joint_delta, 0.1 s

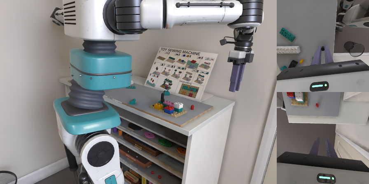R joints 95 33 -102 68 -82 83 -65, 576 -242 154, -1 0 -100, 99 17 0, 26. L joints 79 102 -112 144 -117 69 -19, 208 361 52, 0 0 -100, -91 -42 0, 14. Torso joints 402. Base. Camera -243 -771 395, 50 81 -30, 86 -51 5

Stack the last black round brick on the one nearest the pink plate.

R500500500499500500500500 L516432528503529537531486
